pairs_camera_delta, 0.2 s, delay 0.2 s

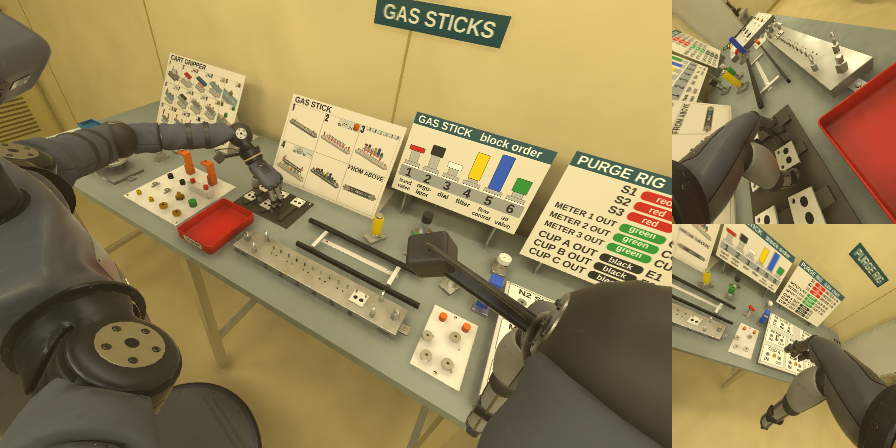R 167 152 321, -8 75 66, 71 -43 56, 96, tips 15 -12 123, 21 106 124, 4 106 125, -13 107 122, -28 104 102. L -222 -68 1039, -8 74 66, -83 -42 37, 46, tips 15 -16 124, 24 -77 126, 6 -77 126, -10 -40 66, -21 -39 59. Base. Camera 1520, 8 -75 -66

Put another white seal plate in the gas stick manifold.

R: position x=+0 y=+0 z=+0 | L: position x=+0 y=+2 z=+1 grip=-8 thumb thumb_x=+0 thumb_y=-4 thumb_z=+0 index index_x=+0 index_y=+5 index_z=+0 middle middle_x=+0 middle_y=+5 middle_z=+0 ring ring_x=+0 ring_y=-1 ring_z=-1 little little_x=+0 little_y=+0 little_z=+0 | base forward=+0 left=+0 turn_left=+0.0
